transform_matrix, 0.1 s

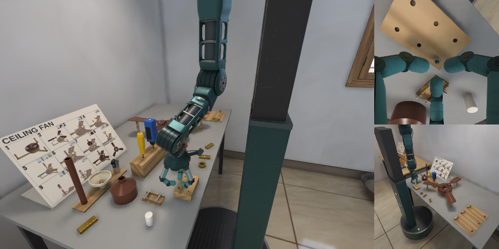R 158 142 774, 0 0 -100, -20 98 0, 23, tips 0 -20 137, 17 10 137, -17 10 136. Base. Camera -65 596 1249, 34 -85 -41, -93 -36 -3
matrix: -0.979 -0.202 0.003 0.158 -0.202 0.979 0.004 0.142 -0.004 0.003 -1.000 0.774; gripper: 0.023; thumb: 0.000 -0.020 0.137; index: 0.017 0.010 0.137; middle: -0.017 0.010 0.136
base: 0.000 0.000 0.000

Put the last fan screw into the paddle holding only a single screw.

matrix: -0.979 -0.202 0.001 0.158 -0.202 0.979 -0.005 0.143 0.000 -0.005 -1.000 0.757; thumb: 0.000 -0.020 0.136
